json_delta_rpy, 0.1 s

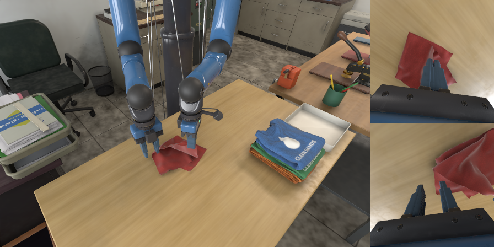R 520 -101 74, 6 5 -100, -47 88 1, 32. L 497 46 82, 6 3 -100, 95 -29 5, 2. Base. Camera 1023 4 650, -75 3 -66, 3 100 0

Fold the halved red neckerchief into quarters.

{"right": {"position": {"x": 4.2, "y": 4.2, "z": -1.3}, "rotation": {"roll": -0.2, "pitch": 0.5, "yaw": -0.7}}, "left": {"position": {"x": -9.9, "y": 6.5, "z": 6.4}, "rotation": {"roll": 0.2, "pitch": -0.1, "yaw": 1.8}}}
